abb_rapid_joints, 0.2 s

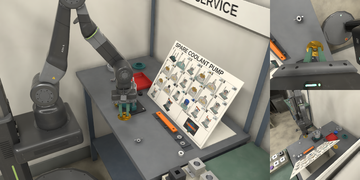R joints 15 29 115 -1 36 -84, 369 -150 83, 0 0 -100, -94 35 0, 20. Torso joints 466. Base. Camera -43 -1059 873, 38 74 -55, 89 -46 0
MoveAbsJ [14.7,28.8,115.0,-0.5,36.2,-83.9], vmax, fine, tool0;
g_MoveTo 19.9;
Set_torso [465.8];
Set_base [0.0,0.0,0.0];

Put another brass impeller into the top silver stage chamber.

MoveAbsJ [9.0,22.2,114.5,0.0,43.3,-78.8], vmax, fine, tool0;
g_MoveTo 0.0;
